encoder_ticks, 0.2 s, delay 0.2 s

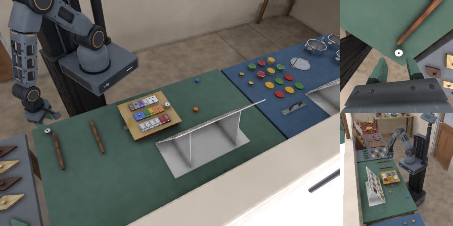R joints 80 31 124 1 25 -107, 124 -362 84, 1 1 -100, 44 -90 0, 46. Torso joints 568. Base. Camera 878 -543 919, -33 53 -78, 80 59 6
2960,2403,3455,2059,2337,829,46,568,0,0,2048

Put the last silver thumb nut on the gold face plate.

2971,2481,3425,2041,2284,811,46,568,0,0,2048
